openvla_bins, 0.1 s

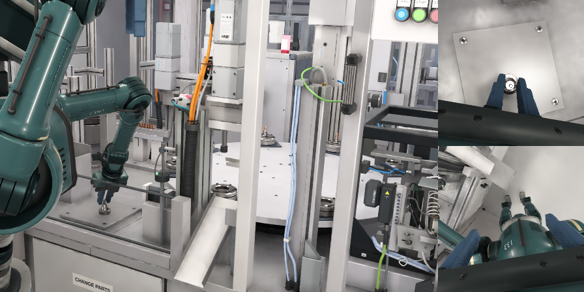R -168 -233 1021, -4 97 25, 29 25 -92, 110. L -393 184 1752, -32 75 58, 78 -13 61, 20. Camera 696, 4 -97 -25

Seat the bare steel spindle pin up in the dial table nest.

128 128 128 128 128 128 255 128 128 128 128 128 128 0
